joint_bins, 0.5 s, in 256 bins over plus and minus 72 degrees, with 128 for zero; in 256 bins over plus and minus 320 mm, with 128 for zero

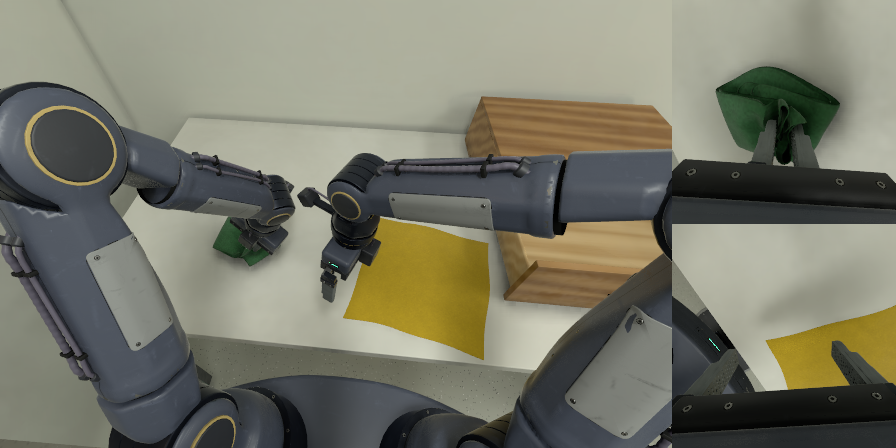R joints -24 28 24 109 -27 60 -3, 337 21 123, 2 7 -100, 91 -41 -1, 110. L joints -13 30 -3 117 -62 50 32, 437 244 31, 18 39 -90, -38 -82 -43, 17. Torso joints 430. Base. Camera 47 8 637, 61 6 -79, 10 -99 0

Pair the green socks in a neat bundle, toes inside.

128 128 128 128 128 128 128 255 125 128 129 129 130 130 130 82 128 128 128 128
